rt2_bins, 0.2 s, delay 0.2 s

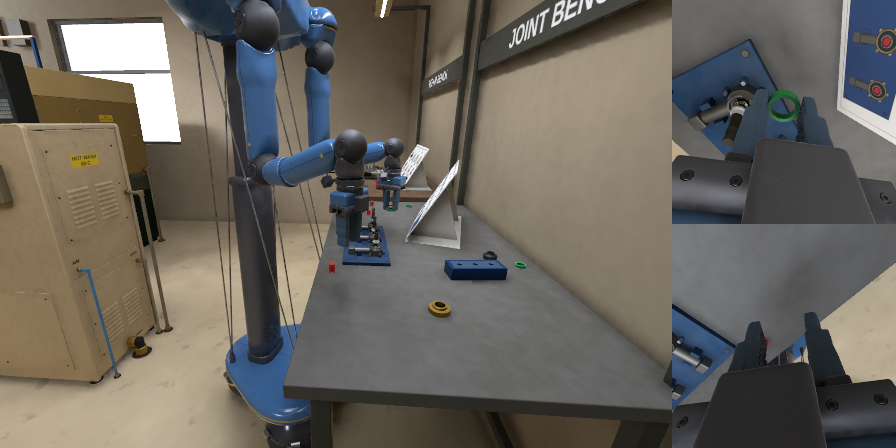R 364 -317 148, 0 0 -100, -34 -94 0, 38. L 390 165 109, 1 1 -100, 94 -35 0, 29. Base. Camera 568 -1009 424, -31 90 -31, 95 33 0

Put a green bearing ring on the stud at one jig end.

0 128 128 128 128 128 128 152 127 90 134 128 128 93 255 128 128 128
